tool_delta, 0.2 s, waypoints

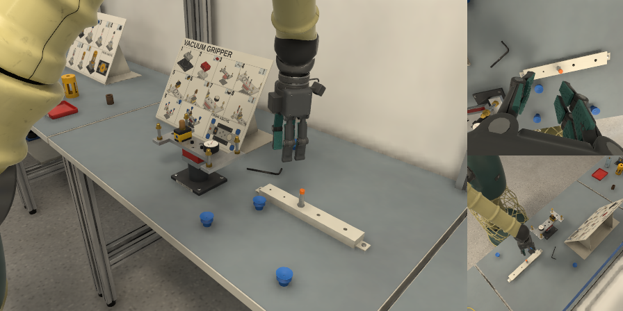R 121 415 786, -1 100 0, 25 0 -97, 49. Camera 576, 0 48 87, 100 1 0

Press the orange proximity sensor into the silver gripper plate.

R525518520499501465499
